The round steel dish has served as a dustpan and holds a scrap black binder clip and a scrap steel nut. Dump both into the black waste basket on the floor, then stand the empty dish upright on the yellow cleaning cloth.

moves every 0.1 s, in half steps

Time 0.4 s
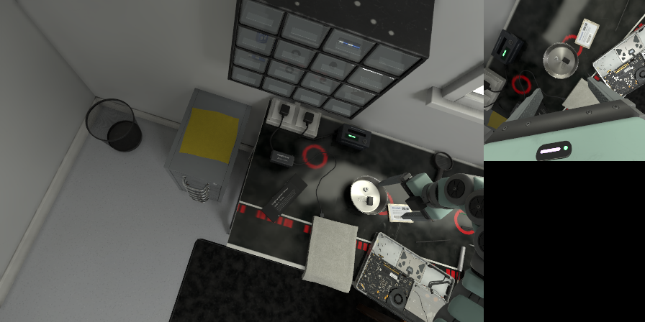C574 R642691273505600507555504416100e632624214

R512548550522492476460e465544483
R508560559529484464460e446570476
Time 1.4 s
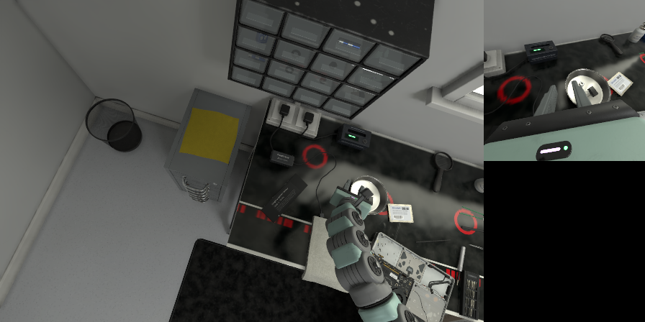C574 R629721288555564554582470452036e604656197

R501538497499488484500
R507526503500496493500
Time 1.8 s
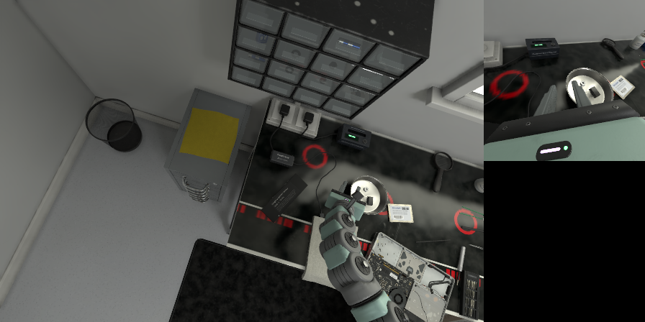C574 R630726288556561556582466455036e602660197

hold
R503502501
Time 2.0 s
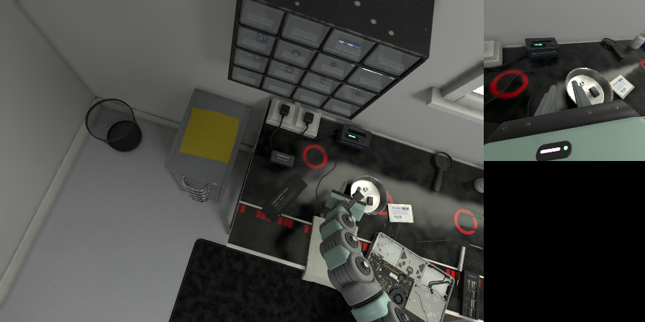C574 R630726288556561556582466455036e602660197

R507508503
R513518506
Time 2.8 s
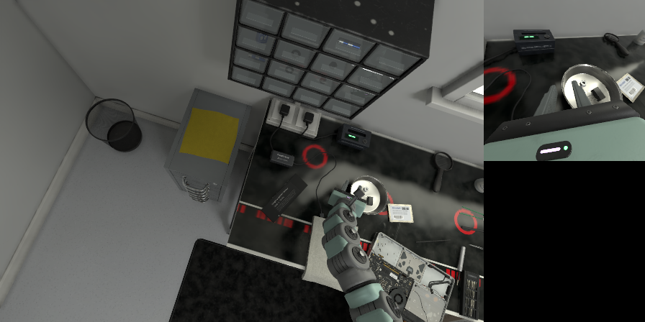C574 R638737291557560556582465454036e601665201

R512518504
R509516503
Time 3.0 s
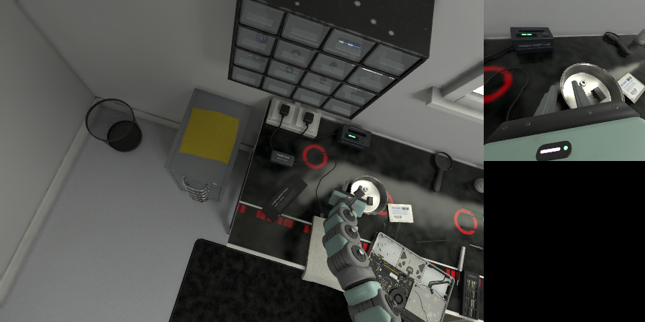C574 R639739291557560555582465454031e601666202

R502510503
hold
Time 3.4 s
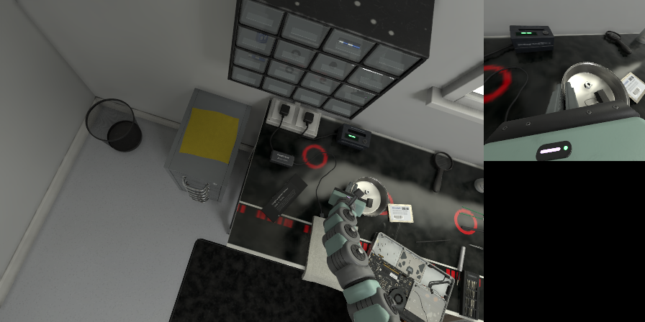C574 R639740292557561556582465454007e600667203

hold
hold
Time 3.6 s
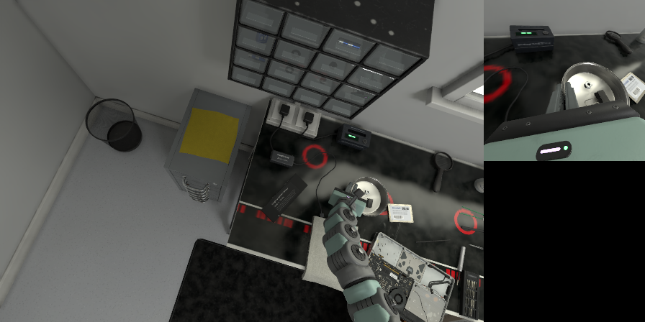C574 R639740292557561556582466454007e600667203

R500484500
R500466500
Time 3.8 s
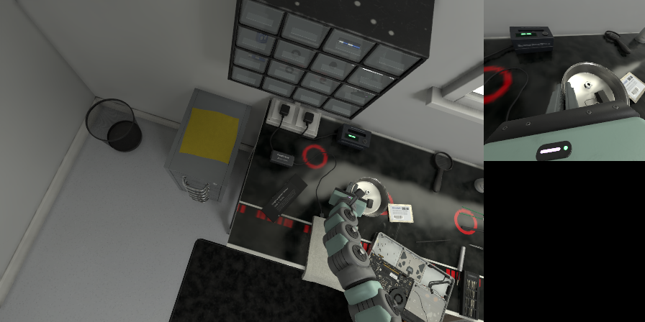C574 R639738291557561555582466454007e601666203

R502444503
R501426502
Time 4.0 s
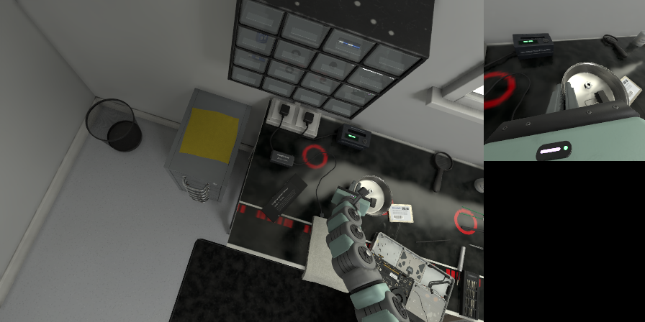C574 R639732291557561555582466454007e603663202

R490414499
R474412500502496499500e518452483
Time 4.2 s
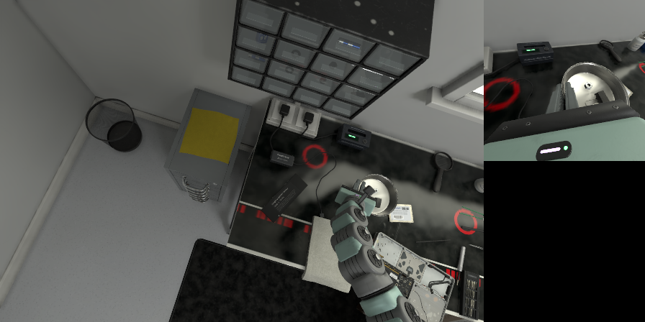C574 R638725291557561555582466454007e606657201

R449426503502492499500
R431442498501492497500
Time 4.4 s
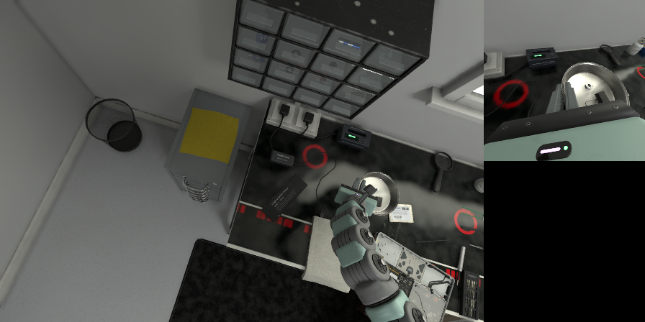C574 R633716291555561556583466455007e607653199

R423458500501490497500
R432468499499492498500
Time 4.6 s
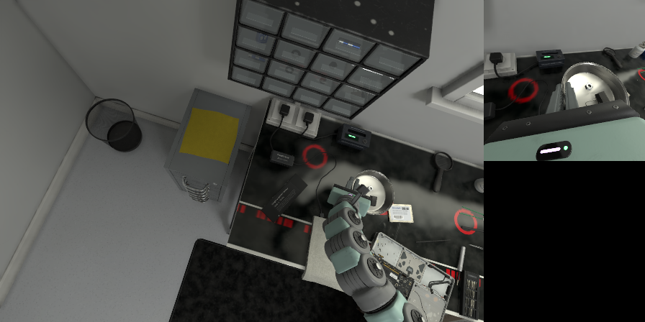C574 R623711290553561559584466459007e605651199

R450480500500494500500
R465484502502496499500
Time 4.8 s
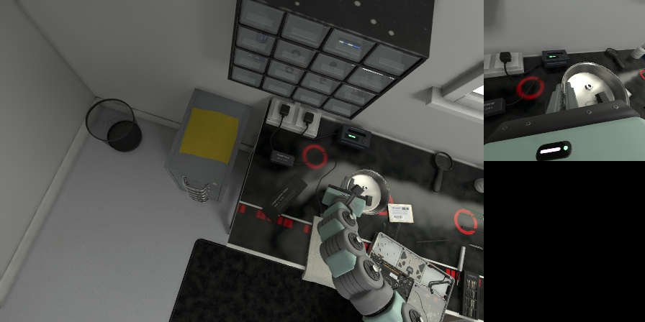C574 R618709290552561559585467460007e604650199

R482492502
R494496502499498498500
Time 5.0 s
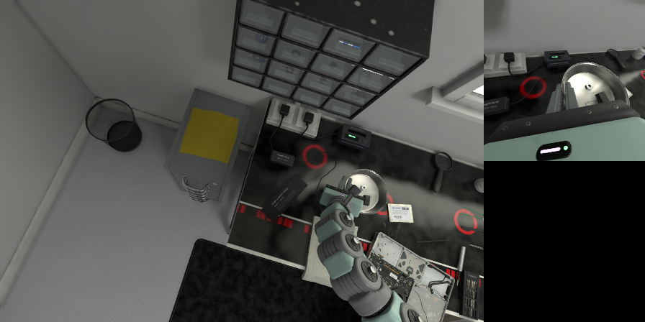C574 R616709290552561560585466460007e603650199

hold
hold
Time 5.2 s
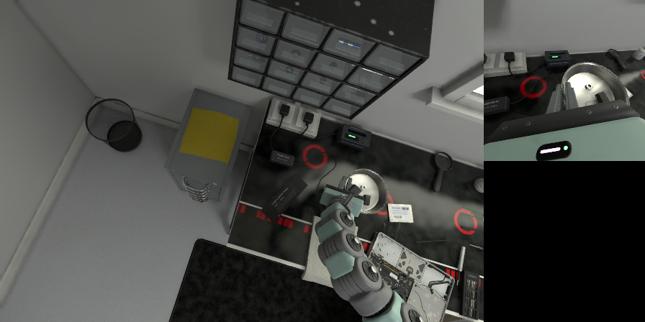C574 R616709290551561560586466461007e604650199

hold
B501503501
B503508502
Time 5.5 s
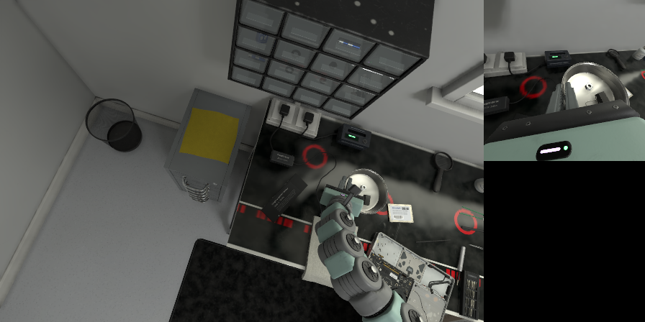C574 R616709290551561560586466461007e603650199

R498498501501500497500 B505513504
B506518505
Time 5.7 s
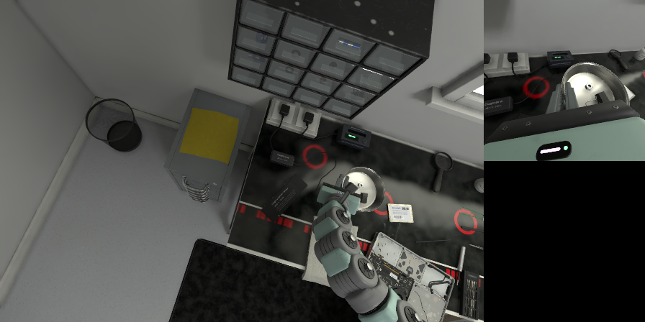C574 R613709293551561561586466461007e601650201

B508524507
R498498501499500498500 B510529508
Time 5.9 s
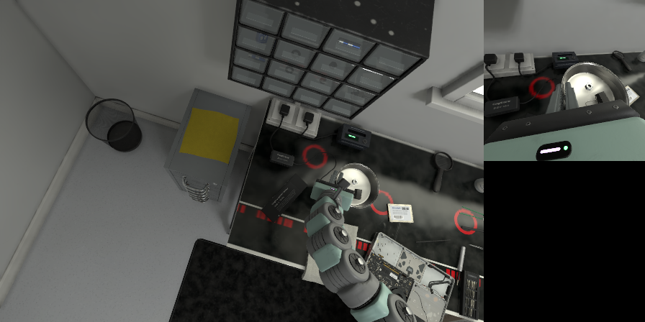C574 R607709296551561561586466462007e596650204

B511534510
B513539511
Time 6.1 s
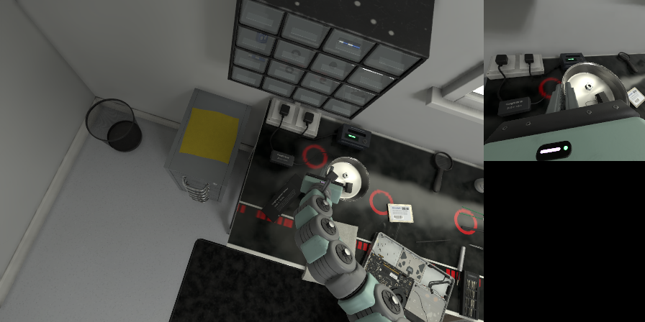C574 R599709301550561562587466464007e589650209

B514543512
B516547514
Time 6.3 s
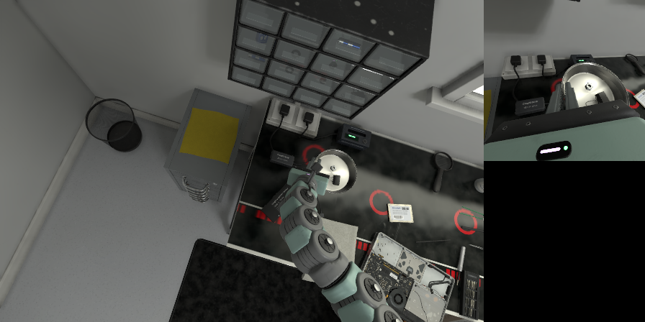C574 R588709308549561563587466465007e580650216

R500498500 B517551515
B518555516
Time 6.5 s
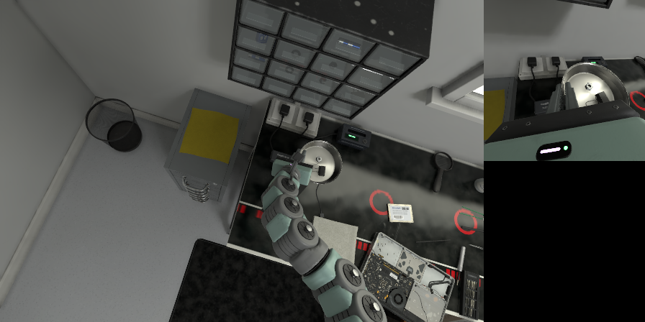C574 R575709315547561564588466467007e569650223

B519558516
B520561517
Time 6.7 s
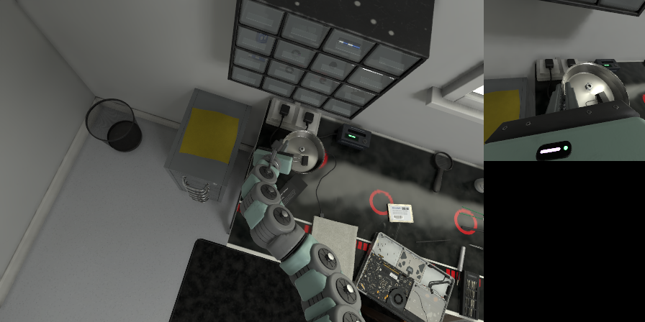C574 R560709323546561565589466469007e556650231

B520563518
B521565519
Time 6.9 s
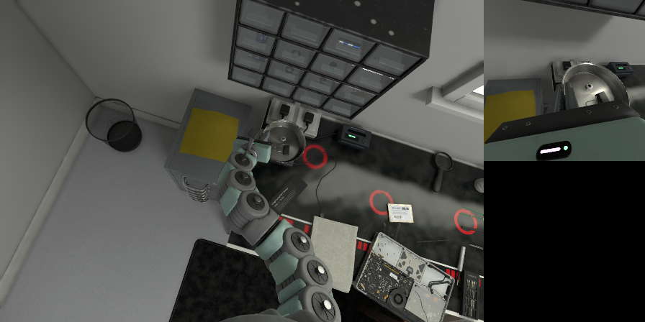C574 R543709332544561566590466472007e542650239

B522567519
B522568520
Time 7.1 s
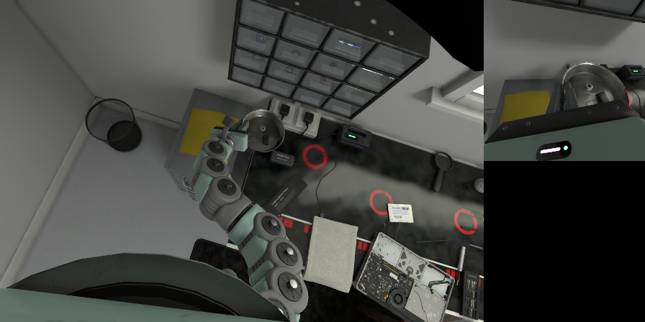C574 R525709340542561567590466475007e527650247

B522569520
B523570520
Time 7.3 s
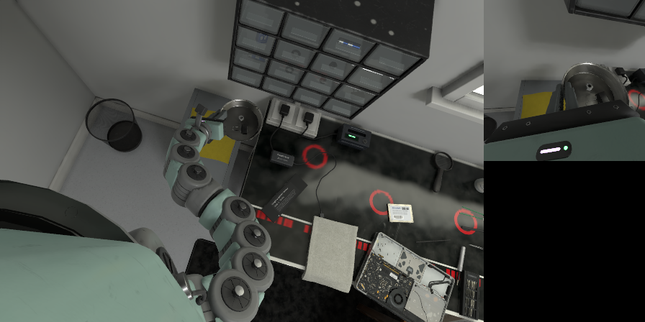C574 R506709348540561569591466477007e511650256

B523570520
B522569520
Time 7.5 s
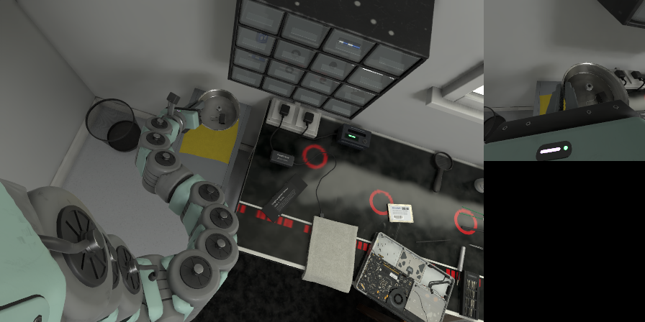C574 R487708356538561570592466480007e494650263

B522568519
B522566519
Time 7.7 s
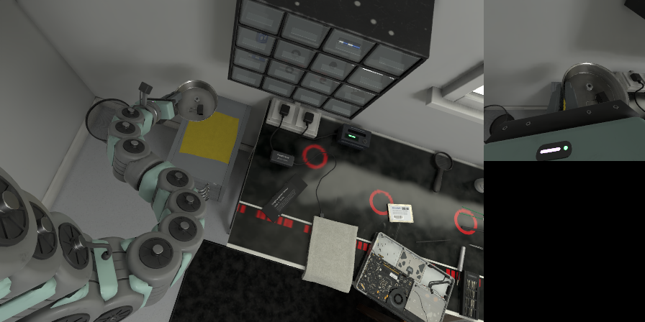C574 R468709362536561571592466483007e478650270

B521565518
B520563518
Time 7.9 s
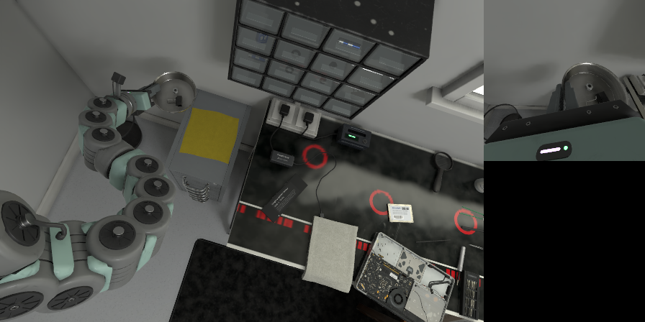C574 R450708368534561572593466486007e462650277

B520560517
B519557517
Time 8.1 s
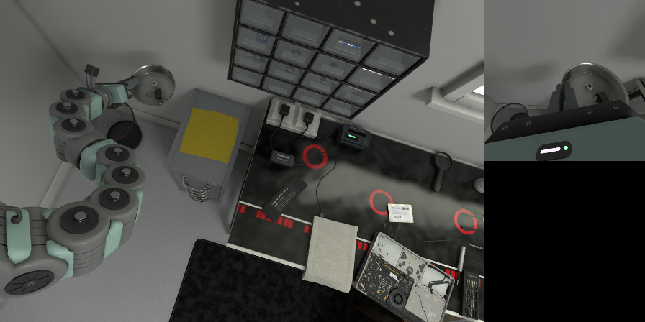C574 R432709373532561573593466488007e448650282

B518554516
B516550514
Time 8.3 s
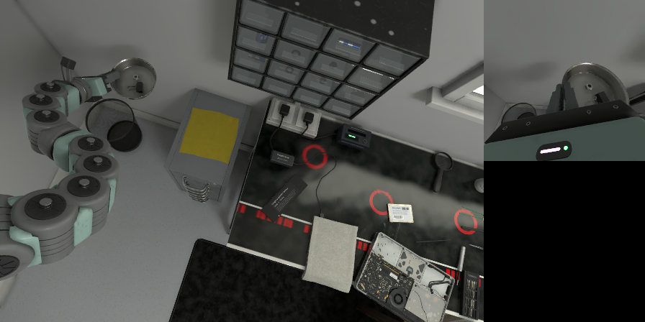C574 R417709377530561574593466490007e434650287

B515546513
B514542512
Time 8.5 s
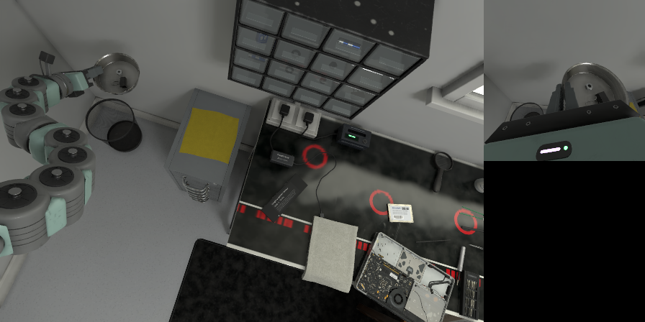C574 R406709380529561574594466492007e422650290

B513537511
B511532509
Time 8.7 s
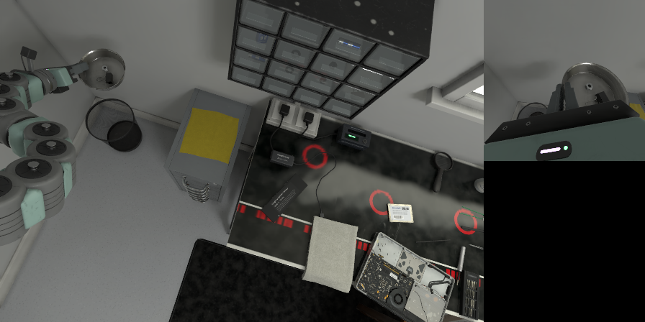C574 R392709383527561575594466494007e413650293

B509528508
B507523506
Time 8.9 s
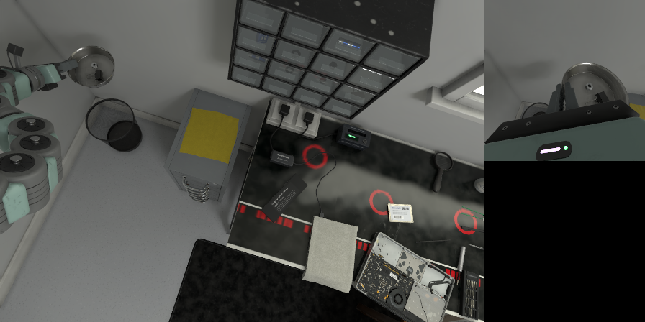C574 R384709385526561575594466495007e406650295

B506517505
B504512504
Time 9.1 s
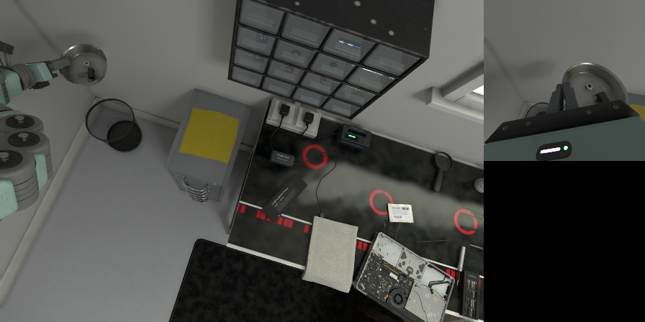C574 R379709386526561575594466496007e401650296

B502506502
hold
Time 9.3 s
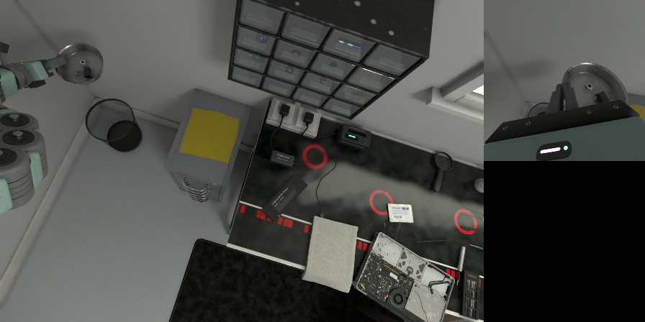C574 R376709386525561575594466496007e399650297

hold
hold
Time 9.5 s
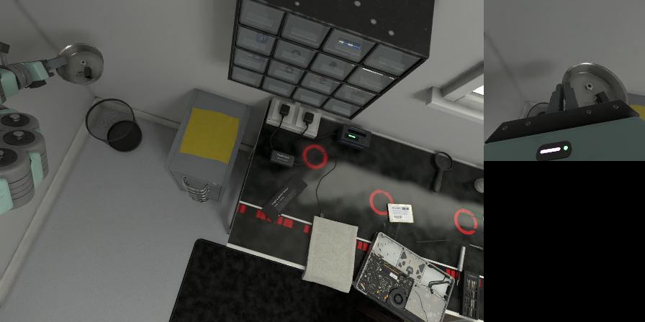C574 R377709386525561575594466496007e399650297

hold
R500500500
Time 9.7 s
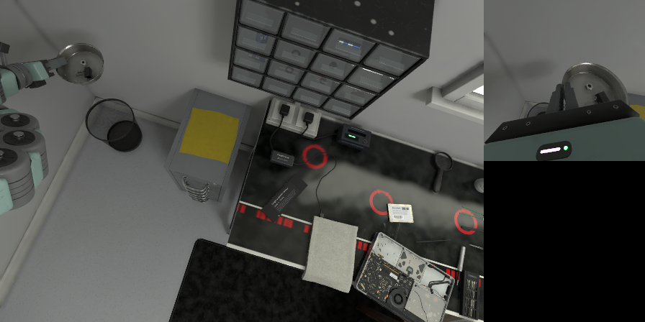C574 R377709386525561575594466496007e400650297

R500506500e500506500
R500512500e500514500
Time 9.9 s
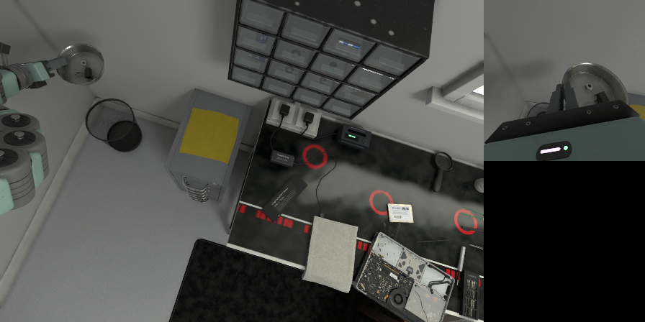C574 R377710386525561575594466496007e400651297

R500520500e500522500
R500528500e500530500
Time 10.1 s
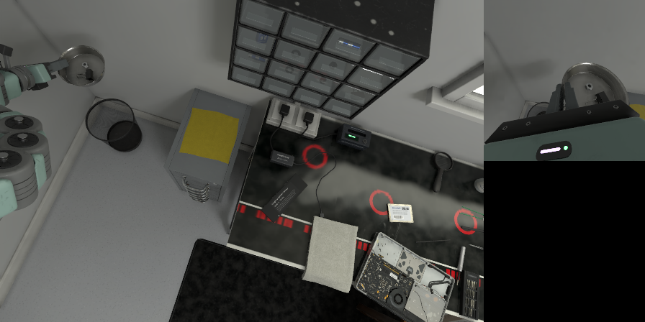C574 R377712386525561575594466496007e399653297

R500536500e500538500
R500542500e500544500
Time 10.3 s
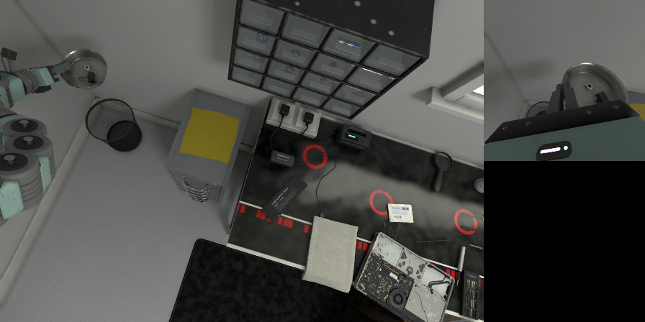C574 R377717386525561575594466496007e399657297

R500550500e500548500
R500556500e498552501
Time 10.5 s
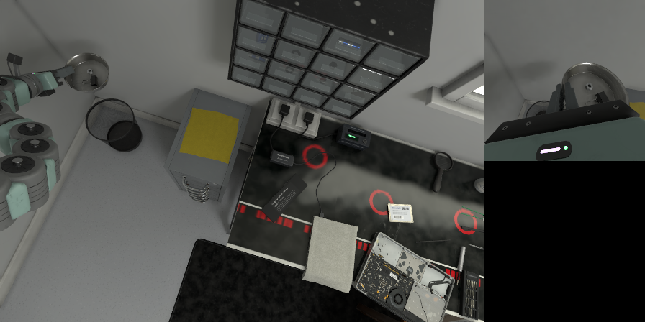C574 R377723386525561575594466496007e399662297

R500554500e498552501
R500546500e500546500
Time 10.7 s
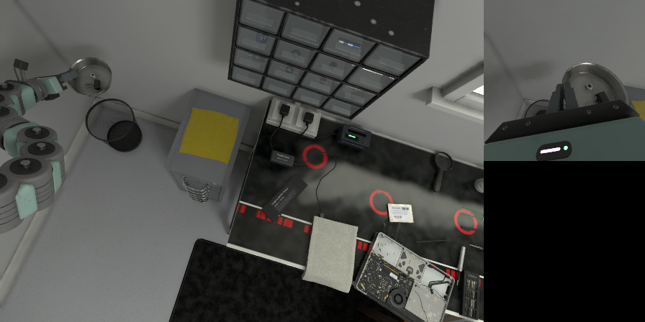C574 R377728386525561575594466496007e399668297

R500544500e500546500
R500544500e500546500
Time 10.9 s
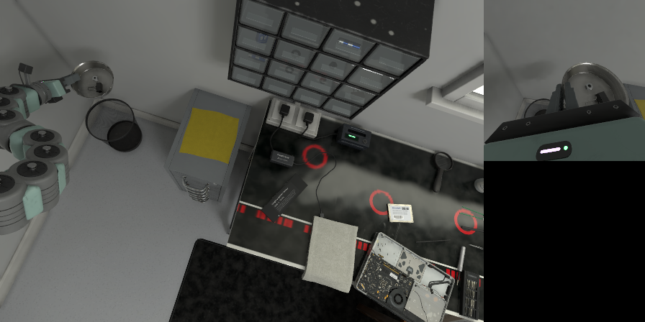C574 R377733386525561575594466496007e399673297

R500544500e500546500
R498548501e498546501
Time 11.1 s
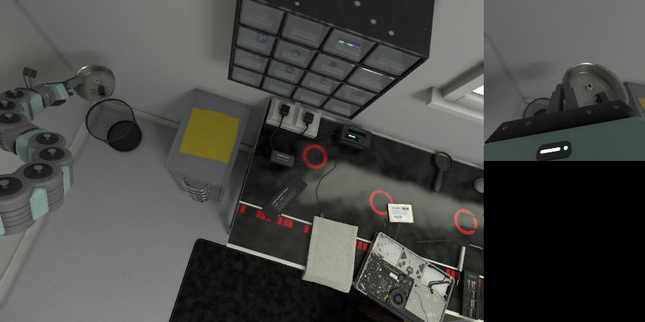C574 R377738386525561575594466496007e399678297

R500544500e500544500
R500542500e500544500
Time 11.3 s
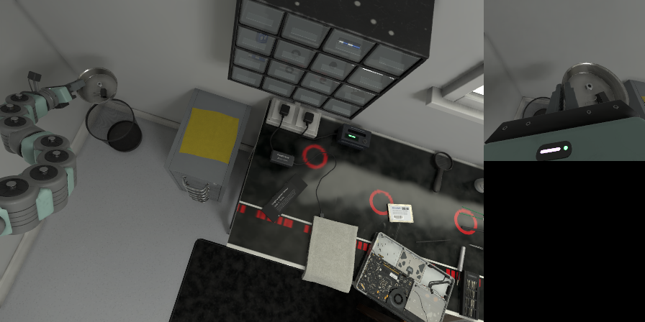C574 R377743386525561575594466496007e399683297

R500544500e500544500
R500542500e500544500
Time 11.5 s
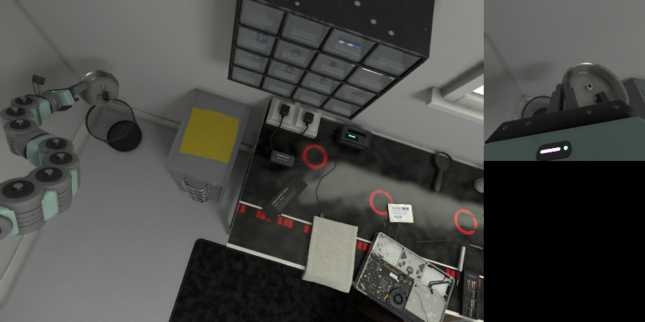C574 R377748386525561575594466496007e399688297

R500542500e500544500
R498544501e500544500
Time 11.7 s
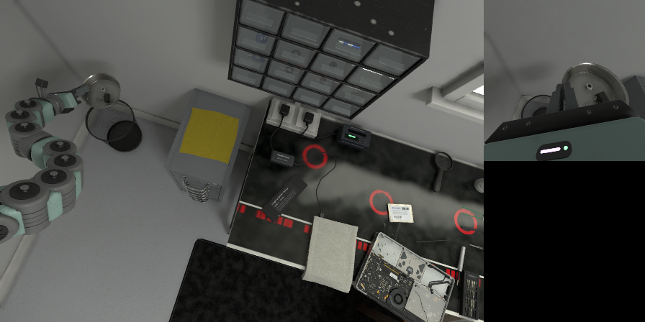C574 R377753386525561575594466496007e399692297

R501546502e500546500
R500544500e500544500
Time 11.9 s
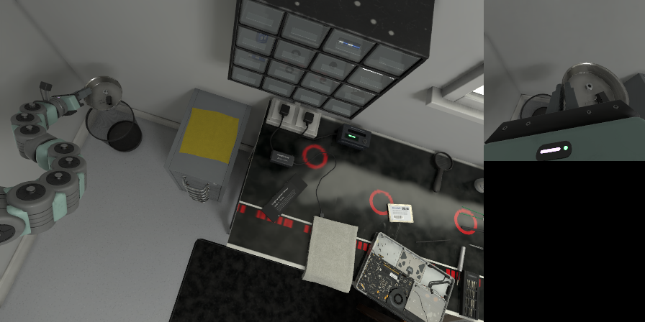C574 R377758386525561575594466496007e399697297

R500544500e500544500
R500542500e500544500
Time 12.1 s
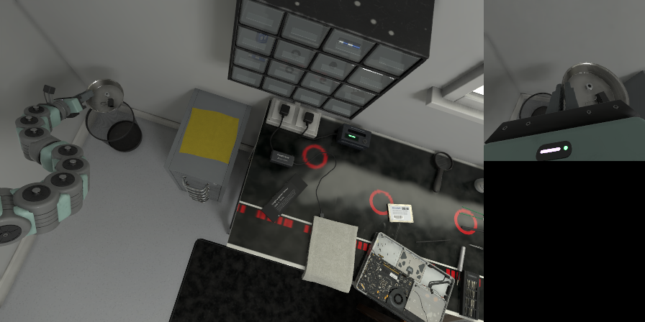C574 R377763386525561575594466496007e399702297

R500544500e500544500
R500542500e500544500
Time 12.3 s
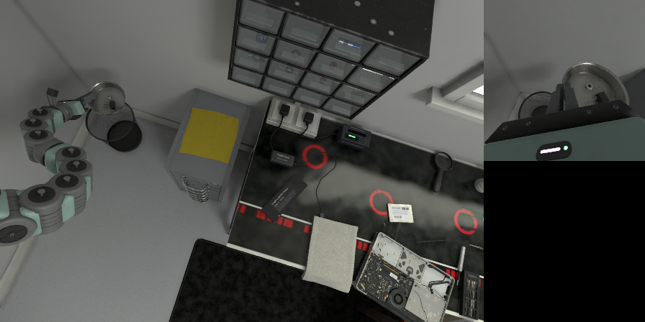C574 R377768386525561575594466496007e399707297

R500542500e500544500
R500544500e500544500
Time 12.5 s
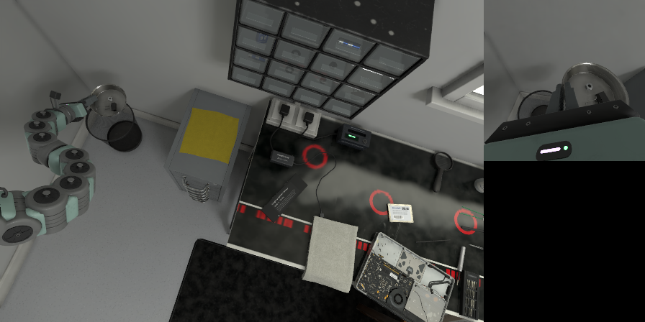C574 R377772386525561575594466496007e399712297

R500544500e500544500
R500544500e500544500
